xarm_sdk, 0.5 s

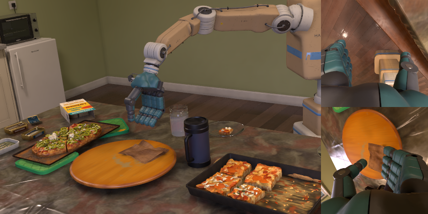R 315 -942 159, 28 -37 -88, -53 71 -47, 47, tips 0 -37 181, 43 36 184, 14 36 184, -14 36 184, -43 36 184. L 652 241 94, -2 0 -100, 0 -100 0, 156, tips 0 97 180, 43 -93 183, 14 -93 183, -14 -93 183, -43 -93 183. Camera 1952 -1021 728, -95 10 -31, 13 99 -9
right.set_servo_cartesian([314.9, -942.0, 159.4, -152.2, 0.2, -142.9])
right.set_gripper_position(257)
right.move_thumb(0.0, -37.1, 180.6)
right.move_index(42.7, 35.9, 183.7)
right.move_middle(14.2, 35.9, 183.7)
right.move_ring(-14.2, 35.9, 183.7)
right.move_little(-42.7, 35.9, 183.7)
left.set_servo_cartesian([651.7, 241.4, 94.3, -179.9, 1.1, 0.0])
left.set_gripper_position(850)
left.move_thumb(0.0, 96.6, 180.2)
left.move_index(42.7, -93.4, 183.4)
left.move_middle(14.2, -93.4, 183.4)
left.move_ring(-14.2, -93.4, 183.4)
left.move_little(-42.7, -93.4, 183.4)

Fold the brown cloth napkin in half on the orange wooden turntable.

right.set_servo_cartesian([262.7, -947.0, 215.4, -164.1, 0.0, -142.7])
right.set_gripper_position(382)
right.move_thumb(0.0, -49.1, 180.5)
right.move_index(42.7, 46.5, 183.6)
right.move_middle(14.2, 46.5, 183.6)
right.move_ring(-14.2, 46.5, 183.6)
right.move_little(-42.7, 46.5, 183.6)
left.set_servo_cartesian([651.7, 241.3, 94.2, -179.8, 1.2, 0.0])
